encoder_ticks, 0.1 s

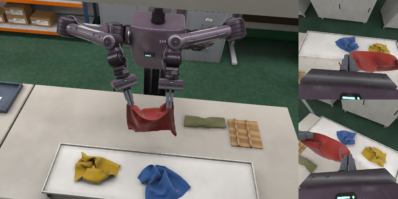R joints 129 47 -103 114 -61 9 -51, 536 -87 1195, 50 36 -79, 58 -82 0, 3. L joints 138 30 -110 115 -73 0 -5, 533 88 1195, 64 1 -77, 1 -100 0, 3. Torso joints 752. Base. Camera 1406 46 2130, -69 -4 -72, -9 100 3
3512,2584,876,3343,1351,2145,1463,3,3619,2386,800,3355,1216,2044,1987,3,752,0,0,2048

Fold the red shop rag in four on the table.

3512,2584,876,3343,1351,2145,1463,5,3619,2386,799,3356,1216,2044,1987,4,752,0,0,2048
